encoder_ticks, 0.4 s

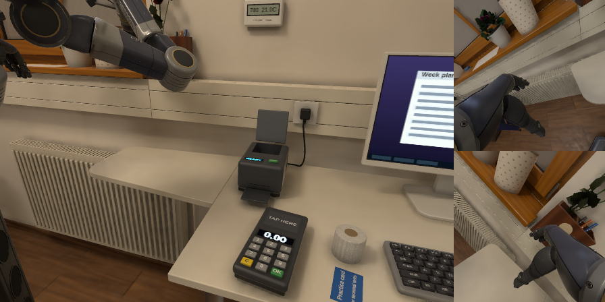R joints 91 72 -47 118 65 -103 34, 376 -431 389, 7 3 -100, 90 -44 5, 96, tips 15 -12 123, 21 106 124, 4 106 125, -13 107 122, -28 104 102. L joints -84 68 58 109 -49 -95 -30, 420 -68 337, 2 -6 -100, -89 46 -5, 96, tips 15 12 123, 21 -106 124, 4 -106 125, -13 -107 122, -28 -104 102. Torso joints 730. Camera -646 -275 433, 82 -43 -37, -46 -89 1
3078,2870,1511,3385,2793,879,2437,96,15,-12,123,21,106,124,4,106,125,-13,107,122,-28,104,102,1097,2817,2703,3289,1494,965,1704,96,15,12,123,21,-106,124,4,-106,125,-13,-107,122,-28,-104,102,730

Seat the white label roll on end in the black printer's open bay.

3078,2871,1511,3385,2793,879,2437,71,15,-12,123,16,106,124,6,43,79,-10,40,69,-21,37,73,1097,2817,2702,3289,1494,965,1704,96,15,12,123,21,-106,124,4,-106,125,-13,-107,122,-28,-104,102,730
